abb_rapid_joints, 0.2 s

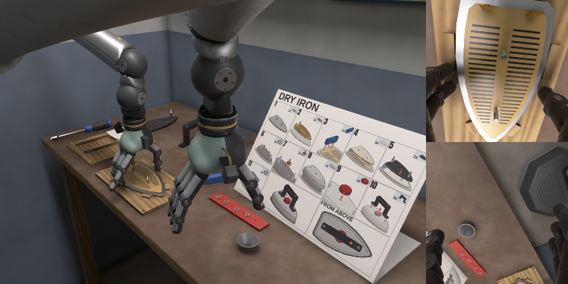R joints 123 61 -131 132 -71 4 1, 390 -304 188, 0 0 -100, -91 42 0, 126, tips 0 -75 145, 23 74 147, 0 74 147, -23 74 147. L joints 85 26 -113 100 -67 -10 -14, 475 125 36, 2 3 -100, 100 4 2, 100, tips 0 60 145, 23 -58 146, 0 -58 146, -23 -100 131. Torso joints 788. Base. Camera 61 -679 550, 59 69 -43, 76 -65 -1
T_ROB_R: MoveAbsJ [122.6,61.2,-130.7,131.9,-71.5,3.7,0.8], vmax, fine, tool0;
T_ROB_R: g_MoveTo 126.1;
T_ROB_R: Set_thumb [0.0,-75.3,145.1];
T_ROB_R: Set_index [23.0,73.7,146.7];
T_ROB_R: Set_middle [0.0,73.7,146.7];
T_ROB_R: Set_ring [-23.0,73.7,146.7];
T_ROB_L: MoveAbsJ [85.4,25.9,-113.1,100.4,-67.4,-10.1,-13.9], vmax, fine, tool0;
T_ROB_L: g_MoveTo 99.9;
T_ROB_L: Set_thumb [0.0,59.9,144.9];
T_ROB_L: Set_index [23.0,-58.0,146.3];
T_ROB_L: Set_middle [0.0,-57.7,146.2];
T_ROB_L: Set_ring [-23.0,-100.3,131.3];
Set_torso [788.3];
Set_base [0.0,0.0,0.0];

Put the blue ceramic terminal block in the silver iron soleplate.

T_ROB_R: Set_index [23.0,73.6,146.8];
T_ROB_R: Set_middle [0.0,73.6,146.8];
T_ROB_R: Set_ring [-23.0,73.6,146.8];
T_ROB_L: MoveAbsJ [85.9,26.4,-112.8,101.2,-67.6,-9.8,-13.8], vmax, fine, tool0;
T_ROB_L: g_MoveTo 100.8;
T_ROB_L: Set_thumb [0.0,60.3,144.9];
T_ROB_L: Set_index [23.0,-57.6,146.2];
T_ROB_L: Set_middle [0.0,-58.1,146.1];
T_ROB_L: Set_ring [-23.0,-103.5,129.0];
Set_base [0.0,-0.1,0.0];
